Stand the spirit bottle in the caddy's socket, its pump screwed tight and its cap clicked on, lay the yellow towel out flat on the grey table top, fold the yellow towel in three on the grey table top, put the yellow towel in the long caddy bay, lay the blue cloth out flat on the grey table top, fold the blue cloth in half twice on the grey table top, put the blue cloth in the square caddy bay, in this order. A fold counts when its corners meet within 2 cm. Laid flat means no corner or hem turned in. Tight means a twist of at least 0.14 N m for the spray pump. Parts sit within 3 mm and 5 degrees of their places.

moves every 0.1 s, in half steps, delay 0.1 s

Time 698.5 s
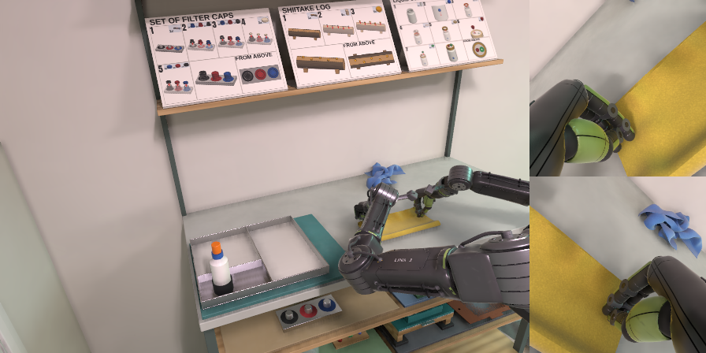C524 R630667518497600506463493593000t515547623i524550625m505549624r490543556l478542551e709630457 L579667503499600507513507401000t516444619i524453624m505459620r490457557l478458552e547632408

Lt505481488i497515493m500505498
Lr500499499
Lt505482489m500503499l500500499
Lt504487492i497511495m500502499
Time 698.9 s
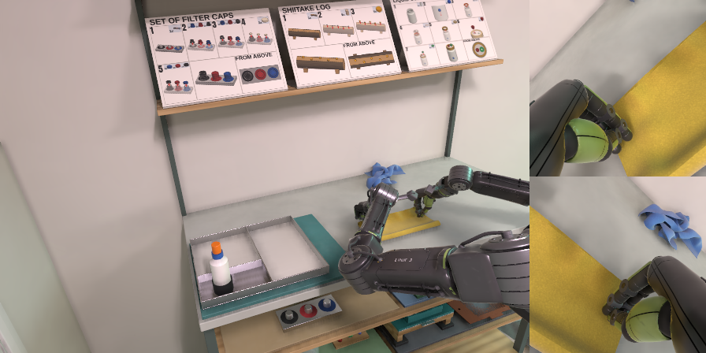C524 R630667518497600506463493593000t515547623i524550625m505549624r490543556l478542551e709630457 L579667503499600507513507401000t514444619i523453624m505460619r490457557l478458552e547632408

L501498499l501500500
R501500499 L501500499i496510495r500501501
Lt503485491
Lt503484491i496511494m500503498
R500500497 Lt505482489i497514493m500504498r500500499
